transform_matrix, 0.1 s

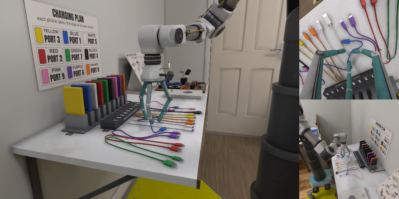R 411 -89 34, 0 0 -100, 87 50 0, 35, tips 0 -20 199, 14 9 199, -30 18 200. Base. Camera 214 562 286, 30 -92 -25, -95 -30 -2
matrix: -0.501 0.866 -0.002 0.411 0.866 0.501 -0.002 -0.089 -0.001 -0.003 -1.000 0.034; gripper: 0.035; thumb: 0.000 -0.020 0.199; index: 0.014 0.009 0.199; middle: -0.030 0.018 0.200
base: 0.000 0.000 0.000

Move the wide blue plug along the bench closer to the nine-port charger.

matrix: -0.501 0.866 -0.002 0.411 0.866 0.501 -0.002 -0.088 -0.001 -0.002 -1.000 0.034; gripper: 0.042; thumb: 0.000 -0.019 0.199; index: 0.015 0.009 0.199; middle: -0.039 0.023 0.200
